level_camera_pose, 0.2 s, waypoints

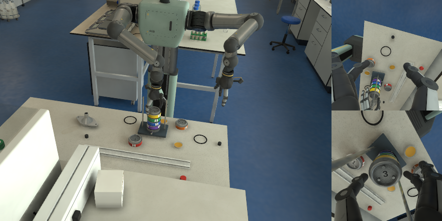R 2 991 1404, 0 100 0, 69 0 72, 83, tips 0 -54 146, 23 79 144, 0 47 146, -23 79 144. L 375 849 1341, -1 100 1, 2 1 -100, 79, tips 0 49 145, 23 -102 129, 0 -48 147, -23 -100 131. Base. Camera 1162, 4 58 81, 100 -7 0
R501748601500600500569500572083t500500500i500500500m500500500r500500500 L594712585499600501502501400079t500500500i500500500m500500500r500500500 B500500500

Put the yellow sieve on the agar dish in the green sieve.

R500738601500600501569500572091t500496500i500508495m500505500r500508495 L594712585499600501502501400080m500499500r500497497
